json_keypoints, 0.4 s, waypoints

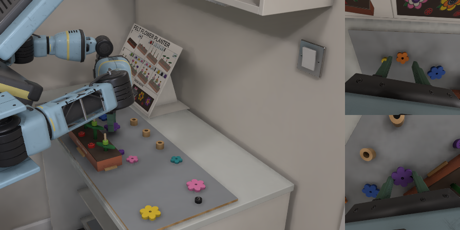R 555 63 42, 1 0 -100, -65 -76 -1, 52. L 673 285 50, 0 0 -100, -35 -94 0, 54. Base. Camera -214 -1161 784, 59 68 -44, 76 -65 1
{"right": {"points": [554.4, 63.0, 162.0, 578.3, 90.5, 42.2, 531.8, 35.9, 41.9]}, "left": {"points": [673.4, 284.9, 169.6, 660.3, 250.1, 49.6, 686.4, 319.5, 49.5]}, "base": [0.0, 0.0, 0.000]}

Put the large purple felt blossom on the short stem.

{"right": {"points": [544.9, 51.0, 272.8, 567.0, 76.6, 152.9, 523.7, 25.6, 152.7]}, "base": [-0.1, 0.1, 0.000]}
